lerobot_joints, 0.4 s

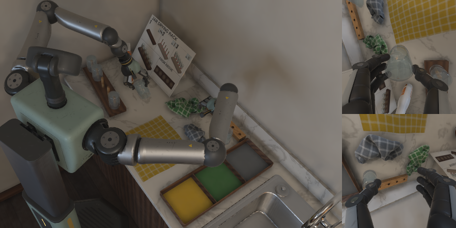R joints 102 65 -96 89 -71 16 45, 609 -365 1108, 27 35 -90, 23 88 41, 81, tips 0 -50 145, 23 48 146, 0 48 146, -23 48 146. L joints 117 28 -107 112 -56 9 139, 530 5 1136, 21 -33 -92, -74 56 -37, 53, tips 0 37 145, 23 -28 147, 0 -34 146, -23 -24 146. Torso joints 815. Base. Camera -400 -730 2320, 56 32 -76, 57 -82 8
{"right_j1.pos": 101.9, "right_j2.pos": 64.8, "right_j3.pos": -95.6, "right_j4.pos": 89.0, "right_j5.pos": -71.4, "right_j6.pos": 16.5, "right_j7.pos": 45.0, "right_grip.pos": 64, "right_thumb_x.pos": 0.0, "right_thumb_y.pos": -50.2, "right_thumb_z.pos": 145.0, "right_index_x.pos": 23.0, "right_index_y.pos": 48.2, "right_index_z.pos": 146.2, "right_middle_x.pos": 0.0, "right_middle_y.pos": 48.3, "right_middle_z.pos": 146.5, "right_ring_x.pos": -23.0, "right_ring_y.pos": 47.8, "right_ring_z.pos": 146.4, "left_j1.pos": 116.7, "left_j2.pos": 28.3, "left_j3.pos": -107.1, "left_j4.pos": 111.7, "left_j5.pos": -56.1, "left_j6.pos": 9.4, "left_j7.pos": 138.7, "left_grip.pos": 42, "left_thumb_x.pos": 0.0, "left_thumb_y.pos": 37.1, "left_thumb_z.pos": 144.9, "left_index_x.pos": 23.0, "left_index_y.pos": -28.4, "left_index_z.pos": 146.8, "left_middle_x.pos": 0.0, "left_middle_y.pos": -34.1, "left_middle_z.pos": 146.2, "left_ring_x.pos": -23.0, "left_ring_y.pos": -23.9, "left_ring_z.pos": 146.5, "t1.pos": 814.8, "forward.pos": 0.0, "left.pos": 0.0, "turn_left.pos": 0.0}

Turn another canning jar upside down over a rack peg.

{"right_j1.pos": 107.3, "right_j2.pos": 55.1, "right_j3.pos": -108.0, "right_j4.pos": 76.8, "right_j5.pos": -74.1, "right_j6.pos": 11.0, "right_j7.pos": 42.4, "right_grip.pos": 64, "right_thumb_x.pos": 0.0, "right_thumb_y.pos": -49.9, "right_thumb_z.pos": 145.0, "right_index_x.pos": 23.0, "right_index_y.pos": 48.3, "right_index_z.pos": 146.2, "right_middle_x.pos": 0.0, "right_middle_y.pos": 48.5, "right_middle_z.pos": 146.4, "right_ring_x.pos": -23.0, "right_ring_y.pos": 47.7, "right_ring_z.pos": 147.1, "left_j1.pos": 121.4, "left_j2.pos": 26.5, "left_j3.pos": -111.0, "left_j4.pos": 110.8, "left_j5.pos": -66.3, "left_j6.pos": 15.0, "left_j7.pos": 138.8, "left_grip.pos": 31, "left_thumb_x.pos": 0.0, "left_thumb_y.pos": 24.0, "left_thumb_z.pos": 142.8, "left_index_x.pos": 23.0, "left_index_y.pos": -21.2, "left_index_z.pos": 145.4, "left_middle_x.pos": 0.0, "left_middle_y.pos": -26.9, "left_middle_z.pos": 145.4, "left_ring_x.pos": -23.0, "left_ring_y.pos": -17.8, "left_ring_z.pos": 145.2, "t1.pos": 815.2, "forward.pos": 0.0, "left.pos": 0.0, "turn_left.pos": 0.0}
